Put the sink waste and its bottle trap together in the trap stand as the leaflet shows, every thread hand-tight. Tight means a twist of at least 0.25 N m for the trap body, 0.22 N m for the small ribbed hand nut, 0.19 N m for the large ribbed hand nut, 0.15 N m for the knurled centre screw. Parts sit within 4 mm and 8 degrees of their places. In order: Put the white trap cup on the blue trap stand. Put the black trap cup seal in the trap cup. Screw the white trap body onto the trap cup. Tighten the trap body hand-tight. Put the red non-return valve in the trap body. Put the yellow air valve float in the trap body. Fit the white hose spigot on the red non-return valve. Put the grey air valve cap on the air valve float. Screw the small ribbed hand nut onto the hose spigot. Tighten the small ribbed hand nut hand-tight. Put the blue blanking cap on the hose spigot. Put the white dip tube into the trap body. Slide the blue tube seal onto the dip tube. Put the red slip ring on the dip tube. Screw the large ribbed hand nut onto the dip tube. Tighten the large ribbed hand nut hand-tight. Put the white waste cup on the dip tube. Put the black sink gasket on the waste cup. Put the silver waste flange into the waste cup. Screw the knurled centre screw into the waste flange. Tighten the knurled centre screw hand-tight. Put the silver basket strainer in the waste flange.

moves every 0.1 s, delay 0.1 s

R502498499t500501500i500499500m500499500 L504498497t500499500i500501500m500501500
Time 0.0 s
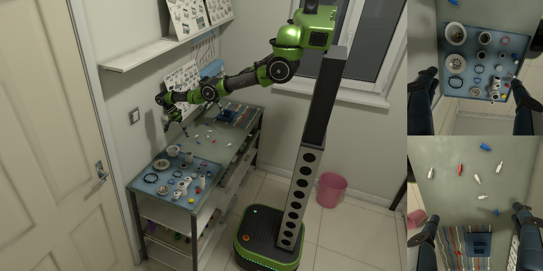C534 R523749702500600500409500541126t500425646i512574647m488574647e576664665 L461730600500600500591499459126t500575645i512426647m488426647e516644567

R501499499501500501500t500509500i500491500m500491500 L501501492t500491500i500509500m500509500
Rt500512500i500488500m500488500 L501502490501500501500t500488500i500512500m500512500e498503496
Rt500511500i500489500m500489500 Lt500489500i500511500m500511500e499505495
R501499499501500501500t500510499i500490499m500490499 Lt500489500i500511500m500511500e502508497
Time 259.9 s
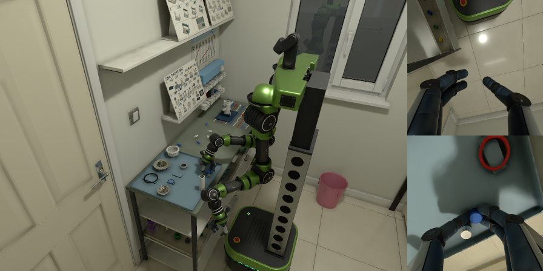C534 R512796582503600503578496562014t500483645i512513646m488514646e606752616 L523805474500600500568500426026t500522646i512479646m488479646e585752531

R506472526500506500500
R511471549500511500500
R515473570500516501500
R518474581500520501500
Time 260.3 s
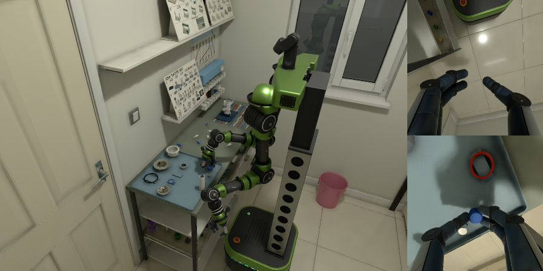C534 R513789588503600503581496558014t500483645i512513646m488514646e607752617 L523805474500600500568500426026t500522646i512479646m488479646e585752531

R519475586500522500500
R520476587500523500500
R519476587501524500500
R519476587501525500500
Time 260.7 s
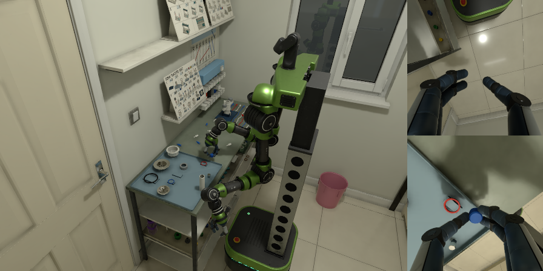C534 R518781614503600501592497539014t500483645i512513646m488514646e614753620 L523805474500600500568500426026t500522646i512479646m488479646e585752531

R519476588501525500500
R520476588501525500500
R519476588501525499500
R519476588501525499500
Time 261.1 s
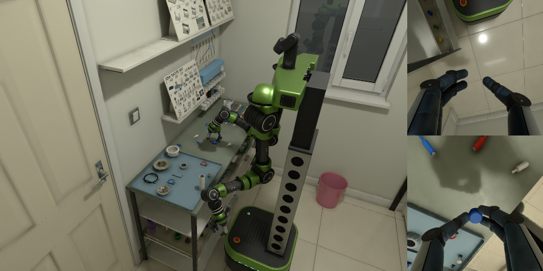C534 R524774641503600500599497513014t500483645i512513646m488514646e616753622 L523805474500600500568500426026t500522646i512479646m488479646e585752531

R519475588501524499500
R519475588501524500500
R519475589501523500500
R519476589501522499500
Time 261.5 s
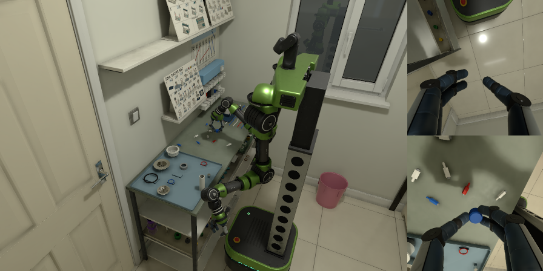C534 R530767668503600499599497486014t500483645i512513646m488514646e609752627 L523805474500600500568500426026t500522646i512479646m488479646e585752531

R520476589501521499500
R519476589501520499500
R519475589501518499500
R519475588501517499500
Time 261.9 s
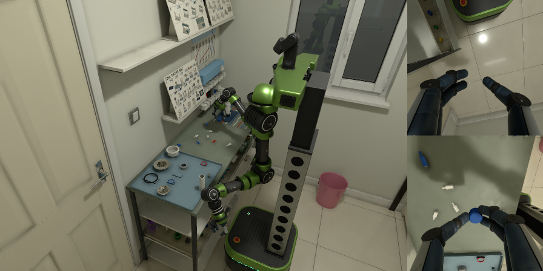C534 R536760696504600498593496464014t500483645i512513646m488514646e601749639 L523805474500600500568500426026t500522646i512479646m488479646e585752531

R519475588501516499500
R519475588501515500500
R519475588501514500500
R519475587501513500500
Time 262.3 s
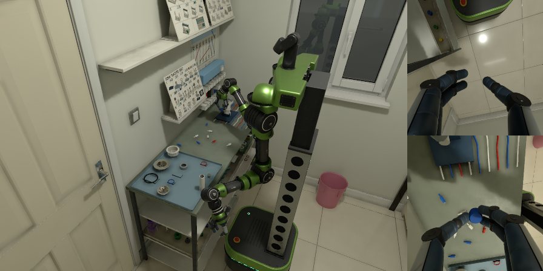C534 R541752724504600497585495448014t500483645i512513646m488514646e595742657 L523805474500600500568500426026t500522646i512479646m488479646e585752531

R519477586501512499500
R518482581501511499500
R514495561
R509508538501505500500m500488495
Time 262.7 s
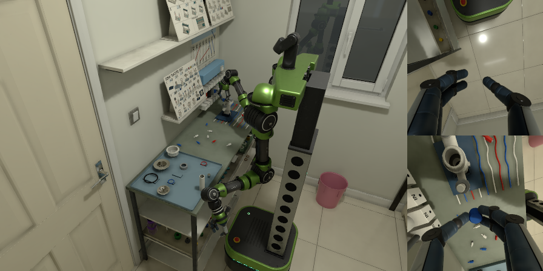C534 R547746751504600496577494437014t500483645i512513646m488514646e593731675 L523805474500600500568500426026t500522646i512479646m488479646e585752531

R504512518
hold
hold
hold
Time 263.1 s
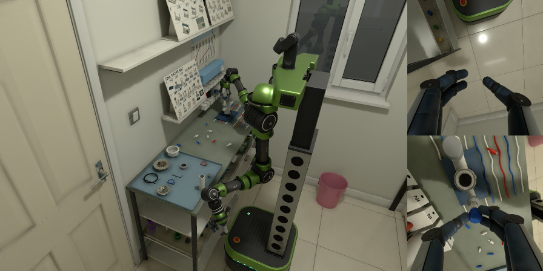C534 R549748761504600496574494433014t500483645i512513646m488514646e593727680 L523805474500600500568500426026t500522646i512479646m488479646e585752531

hold
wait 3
R501498498
R500498497
hold
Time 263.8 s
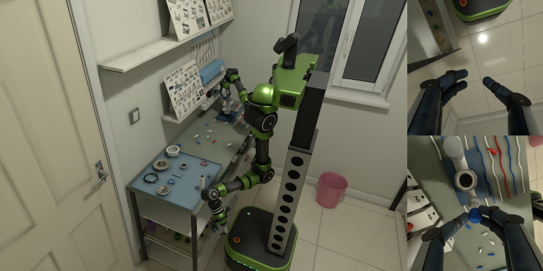C534 R549748761504600497574495433014t500483645i512513646m488514646e593727680 L523805474500600500568500426026t500522646i512479646m488479646e585752531

hold
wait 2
R501500499
R501501499499500501500
R501503499
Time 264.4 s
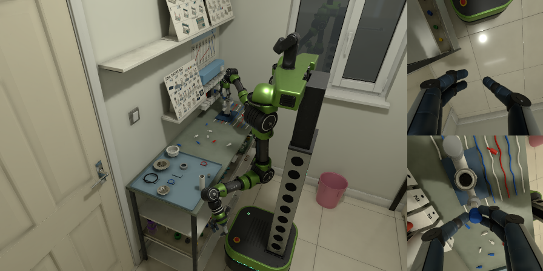C534 R549748761504600497574495433014t500483645i512513646m488514646e593727679 L523805474500600500568500426026t500522646i512479646m488479646e585752531

R500503499
R500504499499500501500
R500505499
R501506499
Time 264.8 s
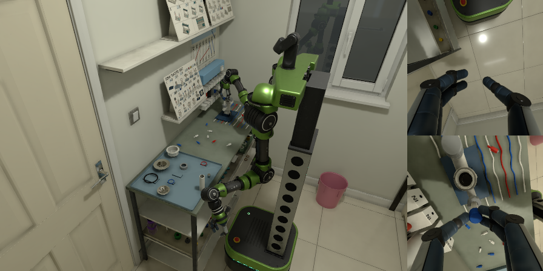C534 R549749761503600496574495433014t500483645i512513646m488514646e593727679 L523805474500600500568500426026t500522646i512479646m488479646e585752531

R501506499
R501506499
R500506499
R500506499
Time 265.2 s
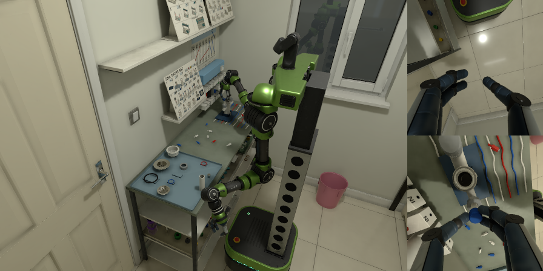C534 R549752761503600495574494433014t500483645i512513646m488514646e594728679 L523805474500600500568500426026t500522646i512479646m488479646e585752531

R500506499
R501506499
R501506499
R501505499
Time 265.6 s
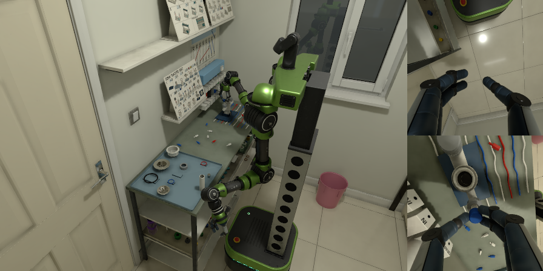C534 R549754761503600495574494433014t500483645i512513646m488514646e594728678 L523805474500600500568500426026t500522646i512479646m488479646e585752531

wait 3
R500502499
R500503499t500512496
R501505499
R501506499
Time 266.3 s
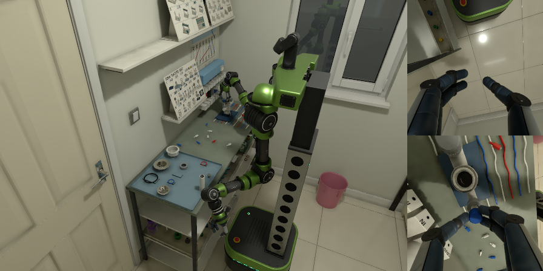C534 R549755761503600495574495433014t500483645i512513646m488514646e594729678 L523805474500600500568500426026t500522646i512479646m488479646e585752531

R501507499
R501508499
R501510499
R502510499
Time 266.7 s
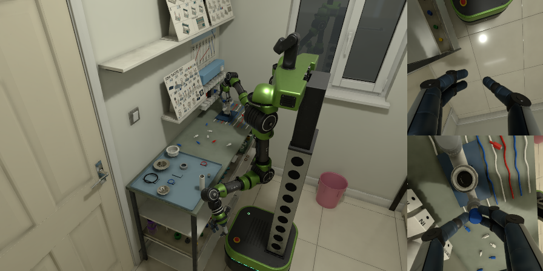C534 R549756761503600496574495433014t500483645i512513646m488514646e594729678 L523805474500600500568500426026t500522646i512479646m488479646e585751531

R502511500
R501500501500500500500
hold
R502500501
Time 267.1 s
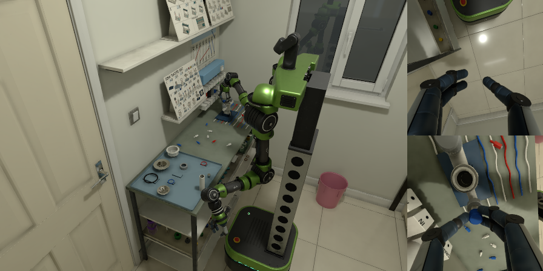C534 R548756760503600496574495433014t500483644i512513645m488514646e594729678 L523805474500600500568500426026t500522646i512479646m488479646e585752531

hold
hold
hold
hold
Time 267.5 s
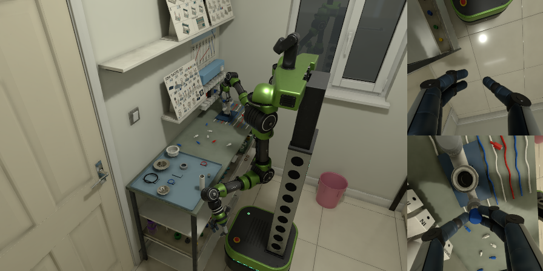C534 R549756761502600496574495433014t500483645i512513646m488514646e594729678 L523805474500600500568500426026t500522646i512479646m488479646e585752531

R500499499
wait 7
Rt500509497i500493498m500491497
Rt500503499i500498499m500497499
Rt500499500i500501500m500501500
Rt500498500i500502500m500502500
Rt500497500i500503500m500503500
Rt500497500i500503500m500503500
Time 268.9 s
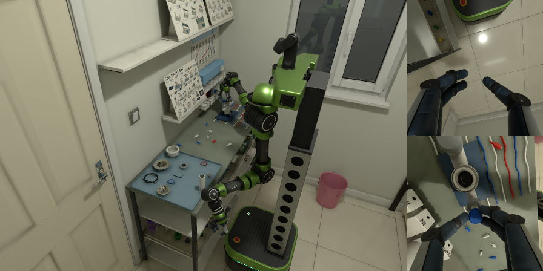C534 R549756761503600496574495433017t500481645i512514646m488516646e594729678 L523805474500600500568500426026t500522646i512479646m488479646e585752531

Rt500497500i500503500
Rt500499500
R501497499t500501500
R501489499501500501500t500501500i500502500m500501500
R502480498502500502500t500500501i500503500m500502500
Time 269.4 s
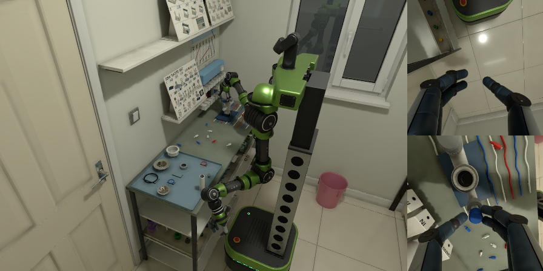C534 R549756761503600496574495433023t500478645i512518646m488519646e594729678 L523805474500600500568500426026t500522646i512479646m488479646e585752531

R502472498503500502500t500499500
R502470498503500502500t500499500i500502500m500502500
R501477498503500502500t500499500
R501486499i500501500
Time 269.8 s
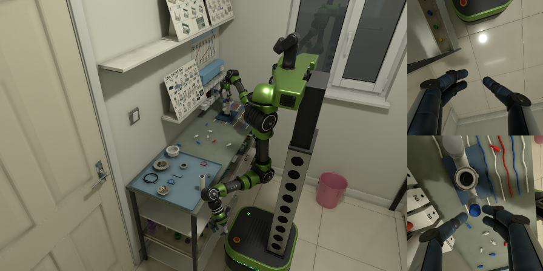C534 R549749761501600498574498433026t500478645i512521646m488521646e594729678 L523805474500600500568500426026t500522646i512479646m488479646e585752531

hold
hold
hold
hold
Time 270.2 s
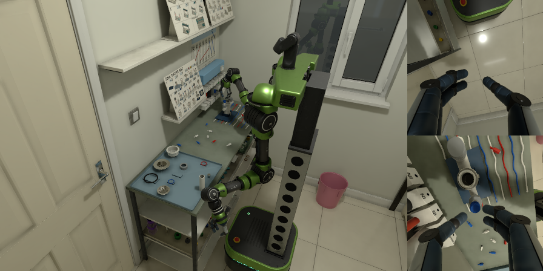C534 R549746761499600500574500433027t500477645i512522646m488521646e594729678 L523805474500600500568500426026t500522646i512479646m488479646e585752531

R498499488500498500500t500493500i500507500m500507500
R495500475500497500500
R490503452500494500500
R486505433500491500500
R482506417500488500500
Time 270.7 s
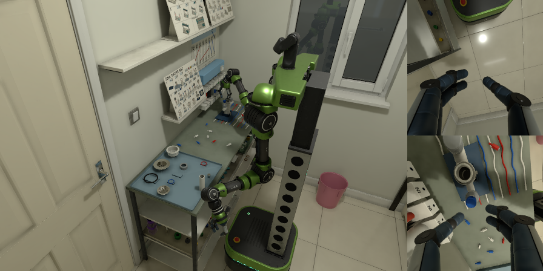C534 R548746755499600500576500435039t500471645i512528646m488527646e594731675 L523805474500600500568499426026t500522646i512479646m488479646e585752531

R481506410500487499500
R480507406499485499500
R481507405499484499500
R481507405499482500500
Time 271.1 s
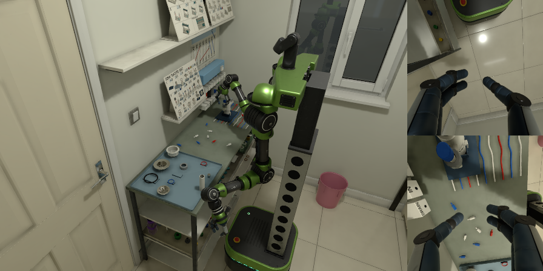C534 R541748729500600501584500446041t500470645i512528646m488528646e595741659 L523805474500600500568499426026t500522646i512479646m488479646e585752531

R481507405499481500500
R480507405499480500500
R480508405499479500500
R480508405499478500500
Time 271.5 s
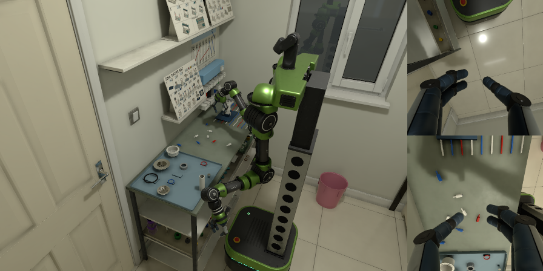C534 R535751699500600501593500464041t500470645i512528646m488528646e598748643 L523805474500600500568499426026t500522646i512479646m488479646e585752531

R481508405499476500500
R481507405499475500500
R481507405499474500500
R480507405499473500500
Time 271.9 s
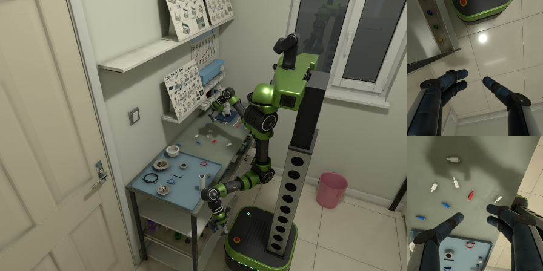C534 R528753670500600501599500488041t500470645i512528646m488528646e603751631 L523805474500600500568499426026t500522646i512479646m488479646e585752531

R480508406499473500500
R480508406499473500500
R480508405499473500500
R481508405499473500500
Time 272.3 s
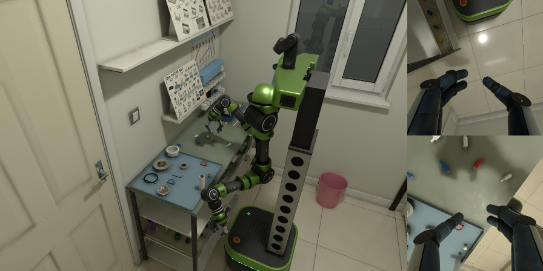C534 R522755644501600501599499513041t500470645i512528646m488528646e605752625 L523805474500600500568500426026t500522646i512479646m488479646e585752531

R481507405498473500500
R480507405498474501500
R480507404498475501500
R480508404499477500500
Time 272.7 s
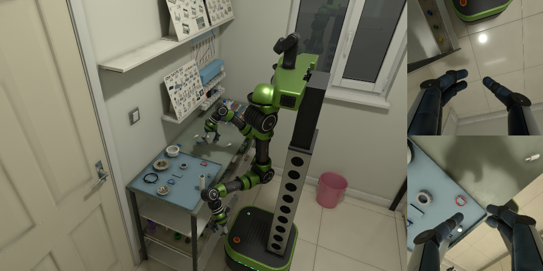C534 R515758611501600501590499544041t500470645i512528646m488528646e601751620 L523805474500600500568499426026t500522646i512479646m488479646e585752531

R480507404499478500500
R481507404499479500500
R481507405499480501500
R481507406499482501500
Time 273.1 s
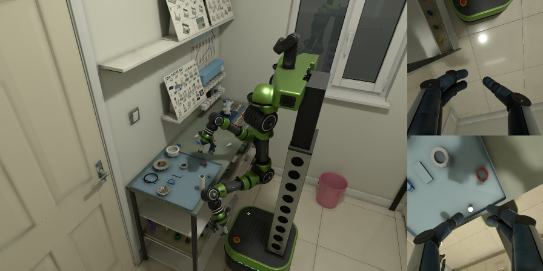C534 R508761582501600501577498564041t500470645i512528646m488528646e593749613 L523805474500600500568500426026t500522646i512479646m488479646e585752531

R482506410499484501500
R485505425498487500500
R489504443498491500500
R494502466
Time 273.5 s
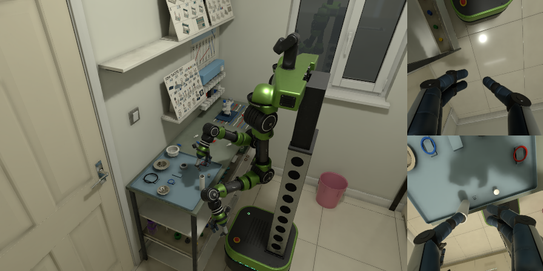C534 R502763554501600502564498577041t500470645i512528646m488528646e583743602 L523805474500600500568500426026t500522646i512479646m488479646e585752531

R497500483499497501500
R500499493
hold
hold
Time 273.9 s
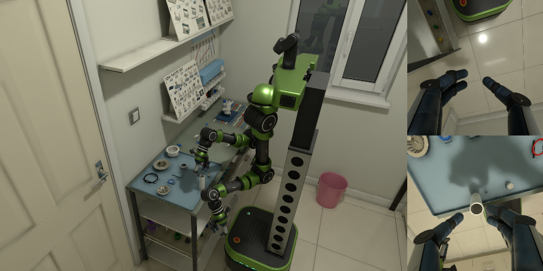C534 R500763545500600501560499580041t500470645i512528646m488528646e580741598 L523805474500600500568500426026t500522646i512479646m488479646e585752531

hold
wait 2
R501500502
R502500503
hold
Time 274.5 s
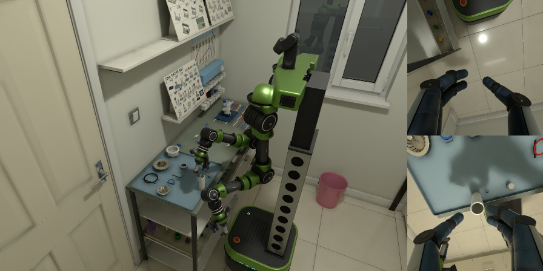C534 R500764545500600500560500580041t500470645i512528646m488528646e580741598 L523805474500600500568500426026t500522646i512479646m488479646e585752531

hold
hold
hold
R501506500501501499500
R502513500502501498500
